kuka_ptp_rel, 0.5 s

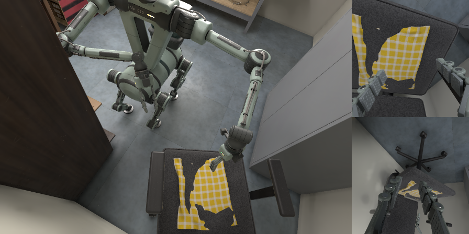R joints 72 7 -94 120 -144 75 -116, 393 207 616, 40 51 -77, -79 62 0, 40. L joints 104 83 -111 81 83 -80 51, 491 636 631, 6 17 -98, -79 61 6, 106. Torso joints 141. Camera 821 443 1373, -50 -11 -86, -44 89 14

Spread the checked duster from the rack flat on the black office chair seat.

R: PTP_REL {A1 -0.03, A2 0.02, A3 -0.03, A4 -0.03, A5 -0.03, A6 -0.06, A7 -0.01}
L: PTP_REL {A1 -6.83, A2 -6.24, A3 -2.03, A4 -8.99, A5 -2.09, A6 7.14, A7 17.90}
L: GRIP(100.8)
